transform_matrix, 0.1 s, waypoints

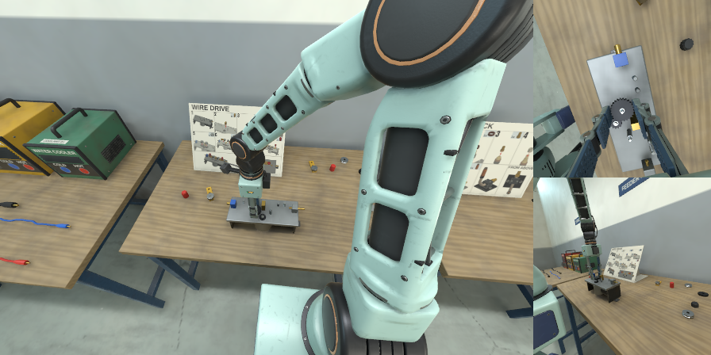R 343 217 120, 0 0 -100, 100 2 0, 39. Base. Camera -3 143 692, 64 6 -76, 10 -100 0
matrix: -0.020 1.000 0.001 0.343 1.000 0.020 -0.001 0.217 -0.001 0.001 -1.000 0.120; gripper: 0.039
base: 0.000 0.000 0.000

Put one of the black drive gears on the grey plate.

matrix: -0.013 1.000 0.002 0.343 1.000 0.013 -0.007 0.217 -0.007 0.002 -1.000 0.114; gripper: 0.030
base: 0.000 0.000 0.001
